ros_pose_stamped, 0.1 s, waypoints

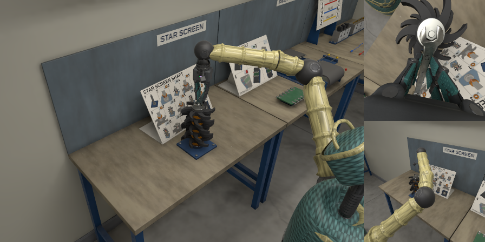R 748 -351 271, 1 0 -100, 99 16 1, 22. Base. Camera 212 806 1062, 39 -70 -60, -87 -49 0
pose: {position: {x: 0.7480, y: -0.3511, z: 0.2706}, orientation: {x: 0.648, y: 0.761, z: 0.003, w: 0.002}}
gripper: {position: 0.0216}
base: {forward: 0.0000, left: 0.0000, turn_left: 0.000}

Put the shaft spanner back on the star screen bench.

pose: {position: {x: 0.7487, y: -0.3504, z: 0.2741}, orientation: {x: 0.631, y: 0.775, z: -0.001, w: 0.001}}
gripper: {position: 0.0000}
base: {forward: -0.0002, left: 0.0002, turn_left: 0.000}
